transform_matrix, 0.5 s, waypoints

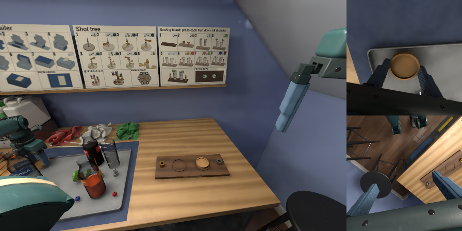R 338 -101 406, 0 0 -100, 0 100 0, 110. L 222 790 31, 0 0 -100, 31 -95 0, 57. Base. Head 26 29. Camera 112 40 511, 79 38 -48, 43 -90 0
right matrix: -1.000 0.001 0.000 0.338 0.001 1.000 0.002 -0.101 0.000 0.002 -1.000 0.406; gripper: 0.110
left matrix: 0.949 0.314 -0.002 0.222 0.314 -0.949 0.000 0.790 -0.002 -0.001 -1.000 0.031; gripper: 0.057
base: 0.000 0.000 0.000
head: 0.450 0.499

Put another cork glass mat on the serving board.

right matrix: -1.000 0.001 0.000 0.337 0.001 1.000 0.002 -0.101 0.000 0.002 -1.000 0.406
left matrix: 0.992 -0.129 -0.003 0.277 -0.129 -0.992 -0.001 0.677 -0.003 0.001 -1.000 0.169; gripper: 0.047
